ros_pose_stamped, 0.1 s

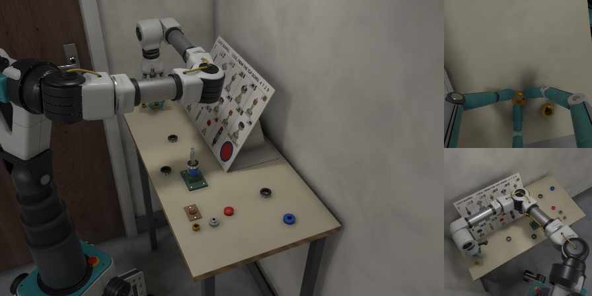R 527 -70 19, 0 0 -100, -17 99 0, 15, tips 0 -12 199, 12 7 199, -13 7 199. Base. Camera -523 -985 875, 68 40 -61, 51 -86 0
pose: {position: {x: 0.5267, y: -0.0700, z: 0.0186}, orientation: {x: -0.085, y: 0.996, z: 0.000, w: 0.001}}
gripper: {position: 0.0146}
thumb: {thumb_x: 0.0000, thumb_y: -0.0124, thumb_z: 0.1986}
index: {index_x: 0.0124, index_y: 0.0074, index_z: 0.1991}
middle: {middle_x: -0.0127, middle_y: 0.0068, middle_z: 0.1993}
base: {forward: 0.0000, left: 0.0000, turn_left: 0.000}

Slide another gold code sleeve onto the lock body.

pose: {position: {x: 0.5231, y: -0.0749, z: 0.0414}, orientation: {x: -0.085, y: 0.996, z: 0.001, w: 0.002}}
gripper: {position: 0.0005}
thumb: {thumb_x: 0.0000, thumb_y: 0.0011, thumb_z: 0.1939}
index: {index_x: -0.0076, index_y: -0.0026, index_z: 0.1911}
middle: {middle_x: 0.0083, middle_y: -0.0022, middle_z: 0.1913}
base: {forward: 0.0002, left: 0.0000, turn_left: 0.000}
